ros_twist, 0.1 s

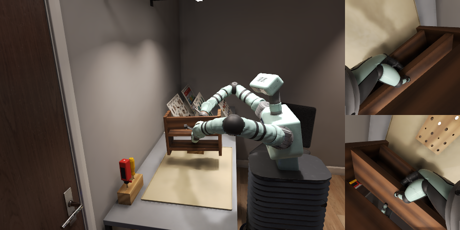R 547 -82 236, 26 97 1, 6 0 -100, 11, tips 15 28 104, 18 52 106, 4 51 105. L 547 22 236, 26 -97 1, -5 0 100, 10, tips 14 -30 104, 17 -54 106, 2 -53 106. Base. Camera 362 1444 821, 20 -93 -31, -98 -20 -4

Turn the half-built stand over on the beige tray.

right_twist: {linear: {x: -0.016, y: 0.002, z: -0.003}, angular: {x: -0.02, y: 0.69, z: -0.01}}
right_gripper: {position: 0.000}
right_thumb: {thumb_x: 0.000, thumb_y: 0.000, thumb_z: 0.000}
right_index: {index_x: 0.000, index_y: 0.000, index_z: 0.000}
right_middle: {middle_x: 0.000, middle_y: 0.000, middle_z: 0.000}
left_twist: {linear: {x: -0.017, y: 0.000, z: 0.002}, angular: {x: -0.02, y: 0.71, z: 0.00}}
left_gripper: {position: 0.000}
left_thumb: {thumb_x: 0.000, thumb_y: 0.000, thumb_z: 0.000}
left_index: {index_x: 0.000, index_y: 0.000, index_z: 0.000}
left_middle: {middle_x: -0.002, middle_y: 0.005, middle_z: -0.010}
cmd_vel: {linear: {x: 0.000, y: 0.000}, angular: {z: 0.00}}
